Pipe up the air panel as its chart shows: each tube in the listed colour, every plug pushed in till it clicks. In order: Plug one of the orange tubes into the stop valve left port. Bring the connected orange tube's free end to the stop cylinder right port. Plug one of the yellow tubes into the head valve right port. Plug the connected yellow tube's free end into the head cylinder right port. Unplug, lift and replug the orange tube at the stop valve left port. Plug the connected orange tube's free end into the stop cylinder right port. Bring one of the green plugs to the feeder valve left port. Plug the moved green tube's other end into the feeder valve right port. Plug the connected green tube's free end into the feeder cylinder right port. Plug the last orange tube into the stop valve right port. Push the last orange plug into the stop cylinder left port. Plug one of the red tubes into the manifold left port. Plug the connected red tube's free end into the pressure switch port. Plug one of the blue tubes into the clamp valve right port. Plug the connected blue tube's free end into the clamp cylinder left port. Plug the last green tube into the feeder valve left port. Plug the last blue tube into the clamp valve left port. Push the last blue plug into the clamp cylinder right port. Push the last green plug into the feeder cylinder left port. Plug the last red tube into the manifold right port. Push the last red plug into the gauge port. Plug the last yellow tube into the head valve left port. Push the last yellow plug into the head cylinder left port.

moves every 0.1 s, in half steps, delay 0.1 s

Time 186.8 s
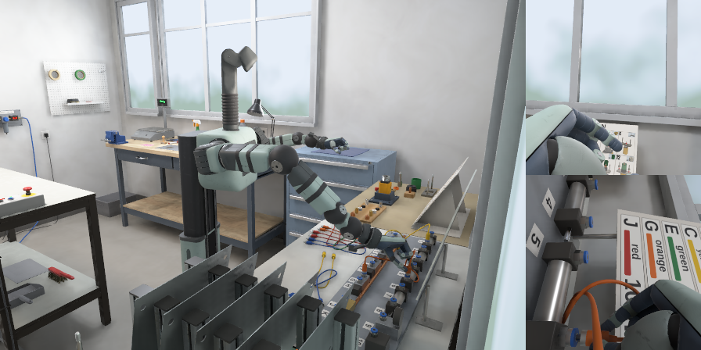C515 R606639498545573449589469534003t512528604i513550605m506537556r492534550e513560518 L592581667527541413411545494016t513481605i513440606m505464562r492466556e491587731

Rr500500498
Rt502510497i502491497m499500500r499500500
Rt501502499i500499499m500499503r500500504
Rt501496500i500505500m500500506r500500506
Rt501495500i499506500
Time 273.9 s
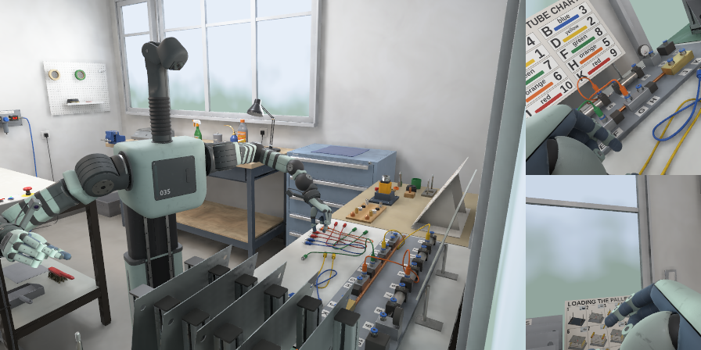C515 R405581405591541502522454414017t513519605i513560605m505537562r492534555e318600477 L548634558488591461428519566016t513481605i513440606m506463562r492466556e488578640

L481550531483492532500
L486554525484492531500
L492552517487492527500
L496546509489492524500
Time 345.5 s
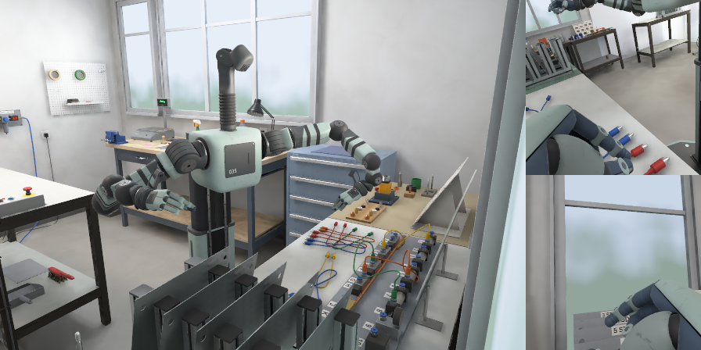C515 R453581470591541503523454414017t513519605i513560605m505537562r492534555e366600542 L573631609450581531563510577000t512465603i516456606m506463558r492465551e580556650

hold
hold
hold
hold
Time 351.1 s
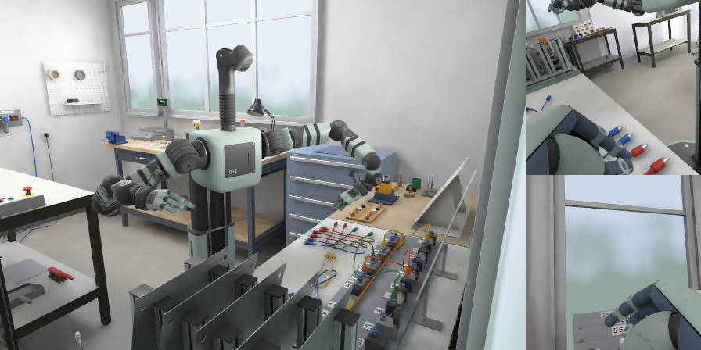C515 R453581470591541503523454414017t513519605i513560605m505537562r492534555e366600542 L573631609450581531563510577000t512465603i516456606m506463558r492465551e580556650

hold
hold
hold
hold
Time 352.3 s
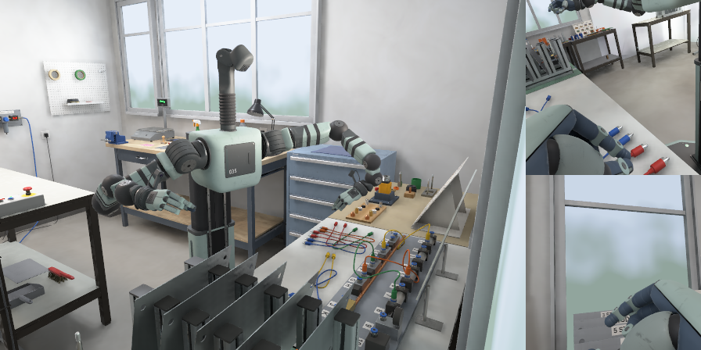C515 R453581470591541503523454414017t513519605i513560605m505537562r492534555e366600542 L573631609450581531563510577000t512465603i516456606m506463558r492465551e580556650

hold
hold
hold
hold
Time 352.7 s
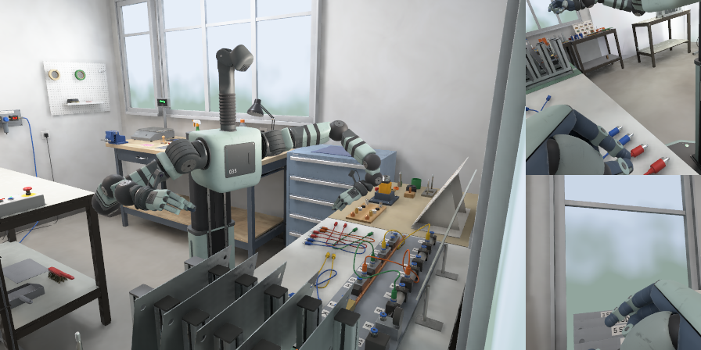C515 R453581470591541503523454414017t513519605i513560605m505537562r492534555e366600542 L573631609450581531563510577000t512465603i516456606m506463558r492465551e580556650

hold
hold
hold
hold
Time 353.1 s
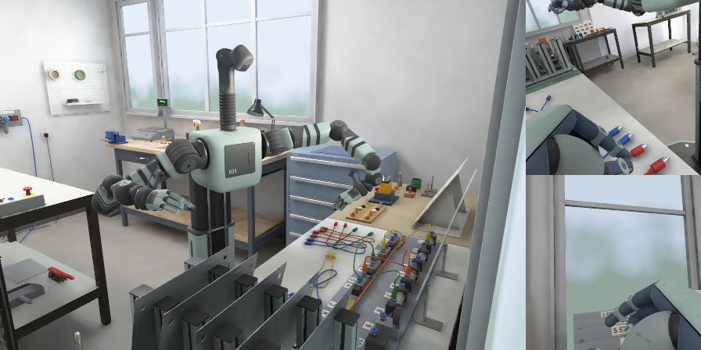C515 R453581470591541503523454414017t513519605i513560605m505537562r492534555e366600542 L573631609450581531563510577000t512465603i516456606m506463558r492465551e580556650

hold
hold
hold
hold
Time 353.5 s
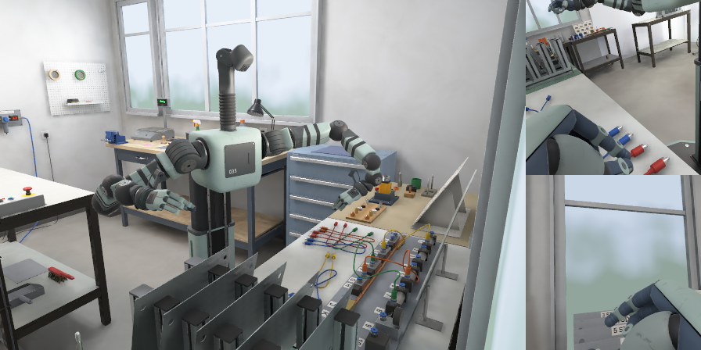C515 R453581470591541503523454414017t513519605i513560605m505537562r492534555e366600542 L573631609450581531563510577000t512465603i516456606m506463558r492465551e580556650

hold
hold
hold
hold
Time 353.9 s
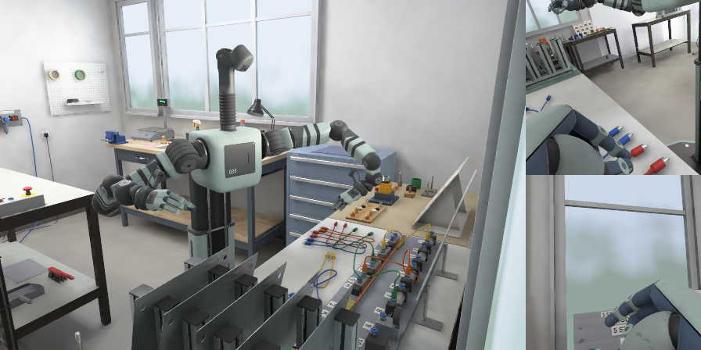C515 R453581470591541503523454414017t513519605i513560605m505537562r492534555e366600542 L573631609450581531563510577000t512465603i516456606m506463558r492465551e580556650

hold
hold
hold
hold
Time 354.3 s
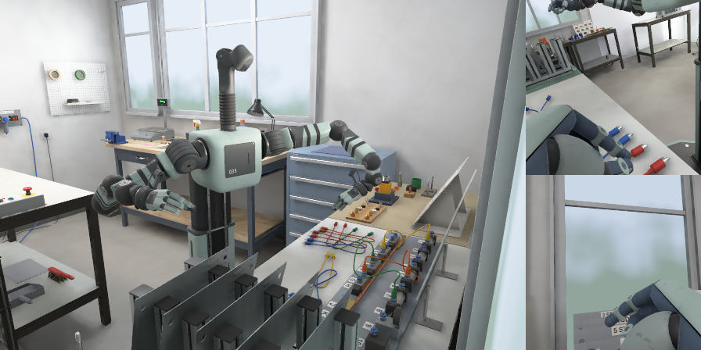C515 R453581470591541503523454414017t513519605i513560605m505537562r492534555e366600542 L573631609450581531563510577000t512465603i516456606m506463558r492465551e580556650

hold
hold
hold
hold
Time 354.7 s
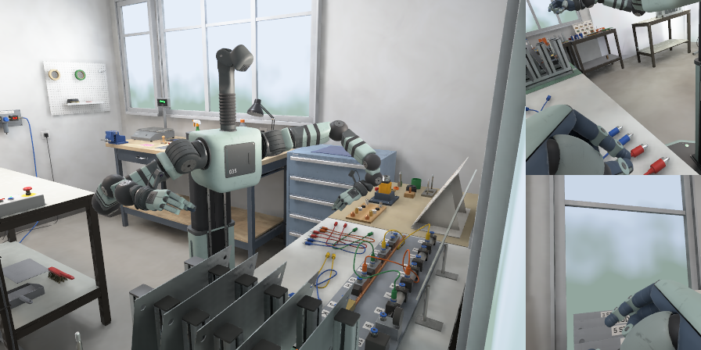C515 R453581470591541503523454414017t513519605i513560605m505537562r492534555e366600542 L573631609450581531563510577000t512465603i516456606m506463558r492465551e580556650

hold
hold
hold
hold
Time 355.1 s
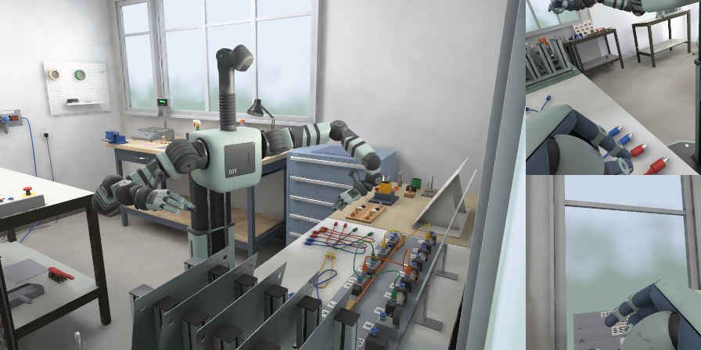C515 R453581470591541503523454414017t513519605i513560605m505537562r492534555e366600542 L573631609450581531563510577000t512465603i516456606m506463558r492465551e580556650

hold
hold
hold
hold
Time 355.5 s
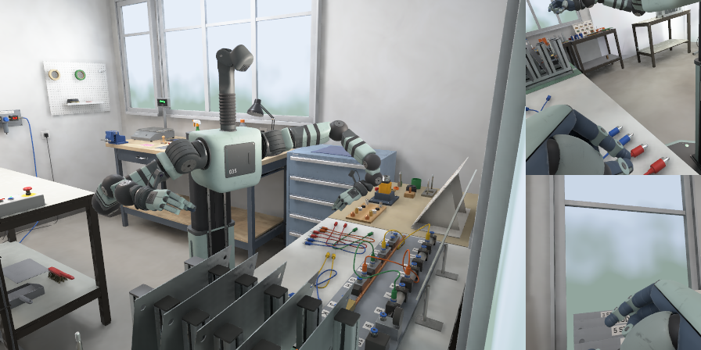C515 R453581470591541503523454414017t513519605i513560605m505537562r492534555e366600542 L573631609450581531563510577000t512465603i516456606m506463558r492465551e580556650

hold
R517498518499490504500
R535500534498478509500 Lt500502500i499499500m500500501r500501501
R548502546497472510500 Lt500512501i498489501m500500503r500501503
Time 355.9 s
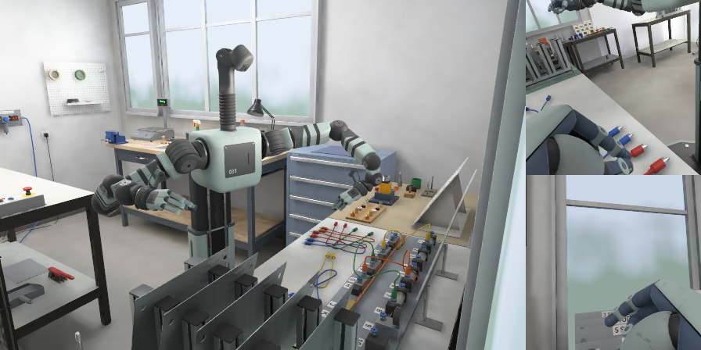C515 R454581472591542505526455415017t513519605i513560605m505537562r492534555e366600541 L573631609450581531563510577000t512465603i516456606m506463558r492465551e580556650

R554506554497468513500 L502496501500498500500t500517500i498483500m500500504r500501504
R558510557497464513500 L504478501495486504500t500515500i498484500
R558516557497464513500 L508460499491474506500i499491499m500500502
R558520557497464513500 L510450500490468507500t500503500
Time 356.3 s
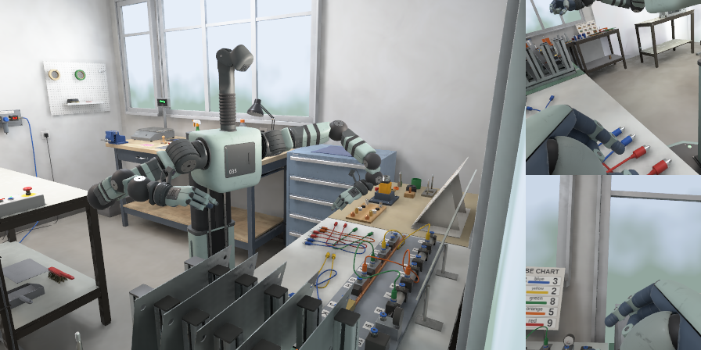C515 R466583483583550525550457425017t513519605i513560605m505537562r492534555e366592535 L574629608448581527559511580014t512479604i513442606m506463561r492466555e580556653

R558524557497464513500 L512444501488466509500
R556530552497464513500 L513444500488464509500i500501500
R554536548496464515500 L512446497488464509500
R552542547496466515500 L511446498490464510500
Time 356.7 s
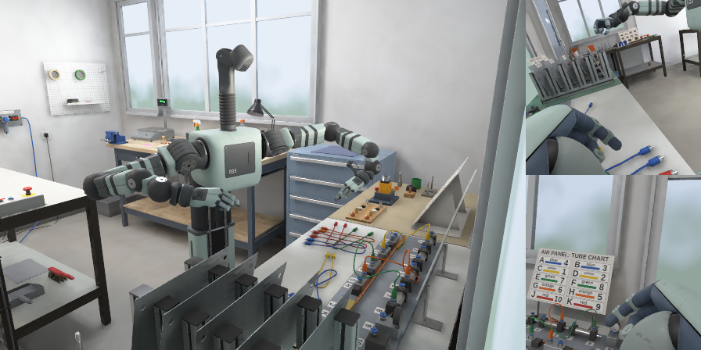C515 R478589495567559545572462442017t513519605i513560605m505537562r492534555e369580525 L576618607439579506536522591018t512482604i513439605m506463562r492466555e575560668

R550546546497466513500 L511446498490464510500t501499501
R548548546497466513500 L511446498488464509500
R547550544497466513500 L511446498488464509500
R546554542497464513500 L512446497488464509500t500499500
